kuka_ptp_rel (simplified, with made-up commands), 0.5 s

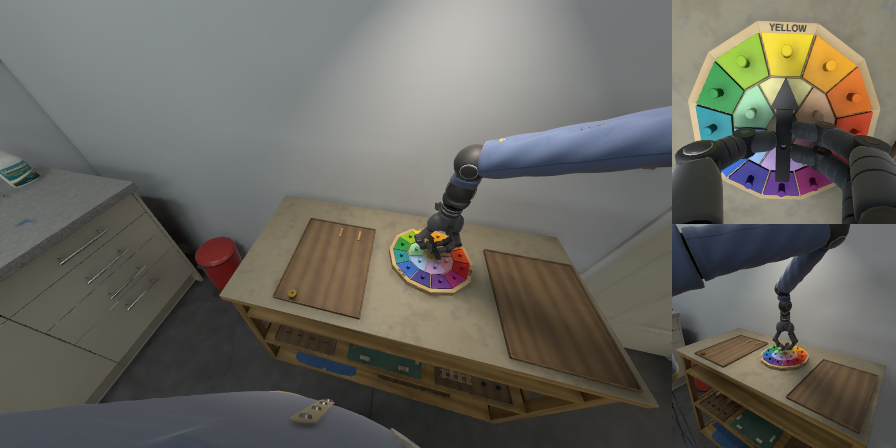R joints 108 25 -127 104 -58 9 -123, 751 -125 65, -1 0 -100, 32 -95 0, 14, tips 0 -19 158, 15 17 160, -15 18 160. Torso joints 715. Base. Camera 134 24 713, 66 25 -70, 35 -94 0

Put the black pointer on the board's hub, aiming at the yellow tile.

PTP_REL {A1 -0.42, A2 -0.14, A3 -0.07, A4 -0.29, A5 0.18, A6 -0.26, A7 -0.10}
GRIP(0.0)
